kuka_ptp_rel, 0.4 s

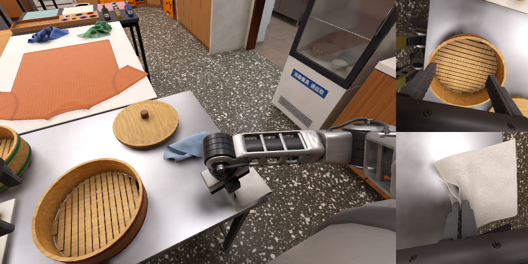R joints 36 46 -71 121 -138 102 67, 305 -217 808, 0 -26 -97, 2 -97 26, 2. L joints 88 59 -86 125 90 -93 -23, 357 211 1002, 0 0 -100, 100 2 0, 80. Torso joints 449. Base. Head -24 48. Camera 112 -32 1321, 61 -27 -74, -41 -91 0

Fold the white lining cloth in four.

R: PTP_REL {A1 -0.04, A2 -0.76, A3 -0.71, A4 -0.79, A5 -0.81, A6 0.32, A7 0.27}
R: GRIP(0.0)
